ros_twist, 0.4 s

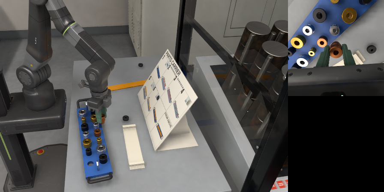R 363 -285 92, 0 1 -100, 55 83 1, 28. Base. Camera 370 -1166 824, 16 80 -58, 98 -18 2

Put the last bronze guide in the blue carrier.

twist: {linear: {x: -0.071, y: -0.227, z: 0.000}, angular: {x: 0.00, y: 0.00, z: 0.00}}
gripper: {position: 0.000}
cmd_vel: {linear: {x: 0.000, y: 0.000}, angular: {z: 0.000}}
